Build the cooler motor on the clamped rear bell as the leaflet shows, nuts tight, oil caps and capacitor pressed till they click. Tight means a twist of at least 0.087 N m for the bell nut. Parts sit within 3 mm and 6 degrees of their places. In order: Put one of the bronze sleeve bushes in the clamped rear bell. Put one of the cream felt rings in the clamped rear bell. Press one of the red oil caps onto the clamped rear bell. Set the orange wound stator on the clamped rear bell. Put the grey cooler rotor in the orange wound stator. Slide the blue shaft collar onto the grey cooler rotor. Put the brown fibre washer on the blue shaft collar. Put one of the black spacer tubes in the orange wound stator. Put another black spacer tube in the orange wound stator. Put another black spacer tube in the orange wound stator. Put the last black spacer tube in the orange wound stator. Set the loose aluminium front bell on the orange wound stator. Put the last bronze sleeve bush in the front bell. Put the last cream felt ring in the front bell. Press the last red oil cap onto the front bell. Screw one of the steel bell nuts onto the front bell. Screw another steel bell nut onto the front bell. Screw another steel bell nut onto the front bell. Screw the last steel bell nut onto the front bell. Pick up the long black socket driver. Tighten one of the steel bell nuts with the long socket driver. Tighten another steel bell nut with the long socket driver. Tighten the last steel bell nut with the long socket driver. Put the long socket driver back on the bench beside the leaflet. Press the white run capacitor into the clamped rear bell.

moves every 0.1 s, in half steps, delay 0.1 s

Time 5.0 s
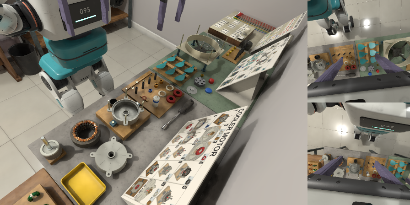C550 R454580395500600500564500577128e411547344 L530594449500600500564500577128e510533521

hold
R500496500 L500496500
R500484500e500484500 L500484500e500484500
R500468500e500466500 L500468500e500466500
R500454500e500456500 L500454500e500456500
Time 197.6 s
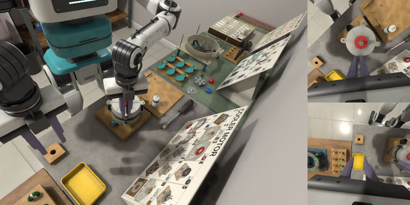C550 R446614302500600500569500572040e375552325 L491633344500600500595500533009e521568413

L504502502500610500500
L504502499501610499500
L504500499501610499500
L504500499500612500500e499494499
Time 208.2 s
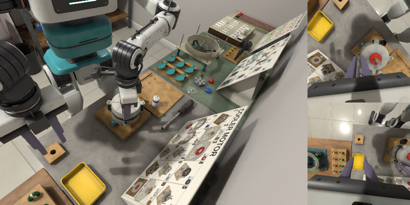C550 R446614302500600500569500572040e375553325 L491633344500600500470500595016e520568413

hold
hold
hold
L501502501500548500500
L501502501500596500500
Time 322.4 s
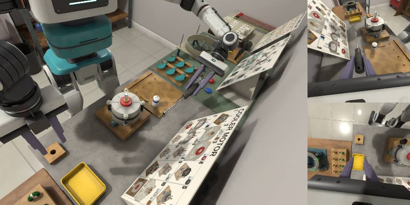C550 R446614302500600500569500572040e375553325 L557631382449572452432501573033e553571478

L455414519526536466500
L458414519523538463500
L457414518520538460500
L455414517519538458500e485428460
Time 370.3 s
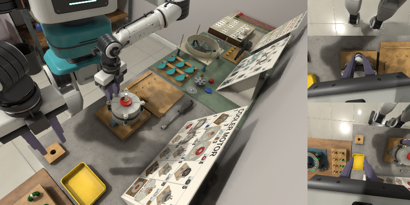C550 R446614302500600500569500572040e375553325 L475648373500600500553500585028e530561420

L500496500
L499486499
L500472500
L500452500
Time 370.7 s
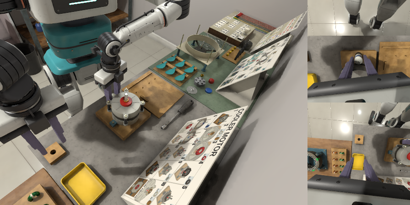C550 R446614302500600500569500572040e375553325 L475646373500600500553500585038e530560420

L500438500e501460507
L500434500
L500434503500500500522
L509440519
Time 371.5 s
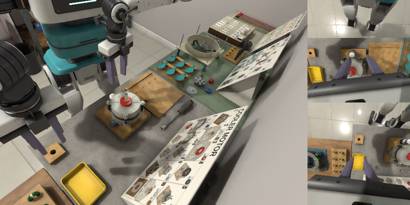C550 R446614302500600500569500572040e375553325 L480622384500600499553501585060e536547430

L546480594e544484590
L546480594
L544480592
L539482584
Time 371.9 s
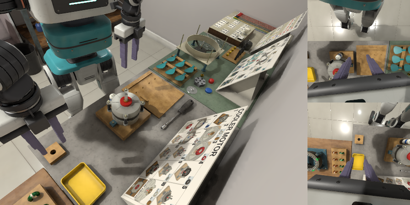C550 R446614302500600500569500572040e375553325 L489618402500600499553501585060e546544451

L534486572
L526490552
L517494533
L508496517
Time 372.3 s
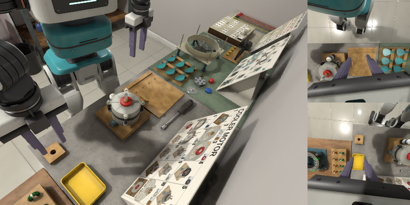C550 R446614302500600500569500572040e375553325 L496614418500600499553501585060e551545470

hold
L500500500
hold
hold
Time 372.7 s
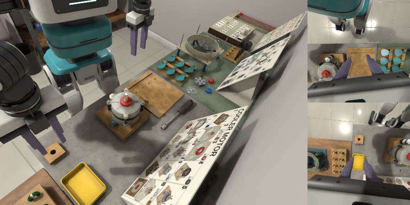C550 R446614302500600500569500572040e375553325 L497614420500600500553500585060e551546472

hold
hold
hold
hold
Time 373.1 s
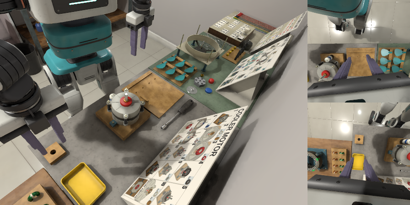C550 R446614302500600500569500572040e375553325 L497614420500600500553500585060e551546472

hold
hold
hold
hold
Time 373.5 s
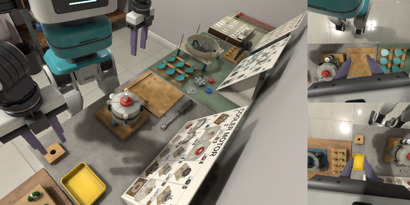C550 R446614302500600500569500572040e375553325 L497614420500600500553500585060e551546472

done
